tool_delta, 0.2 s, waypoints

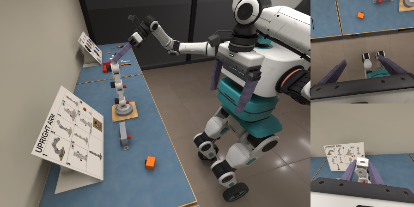R -220 296 774, -75 55 -36, -25 27 93, 46. L 233 313 427, 0 100 0, -29 0 96, 128. Base. Camera 654, -2 62 79, 100 3 0

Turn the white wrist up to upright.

R499493500491500488490 B500500500
